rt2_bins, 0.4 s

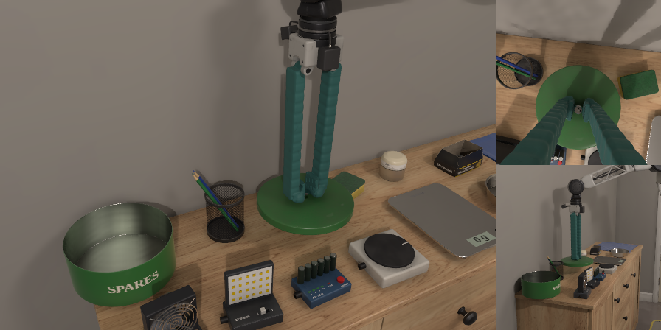R 732 357 110, -1 0 -100, 0 -100 0, 20. Camera 100 802 630, 76 -38 -52, -45 -90 0

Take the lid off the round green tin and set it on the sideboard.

0 134 128 84 128 128 128 240
